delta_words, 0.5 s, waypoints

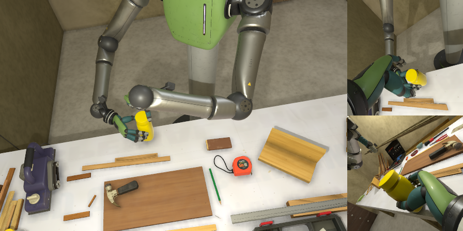R -198 941 612, 97 21 13, 14 0 -99, 65, tips 15 10 125, 21 91 128, 4 87 125, -12 89 122, -28 90 109. L -170 789 589, 0 100 0, 41 0 -91, 83, tips 15 2 124, 24 -96 125, 6 -96 125, -10 -40 66, -21 -39 59. Camera 1019, -6 82 57, 100 7 0

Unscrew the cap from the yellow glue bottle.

R right 0 tipaway 0 close 15t503542489i500486500m500482497r500499500 L left 25 down 51 away 24 cw 25 open 1t500500500i500500499r500500500l501500501
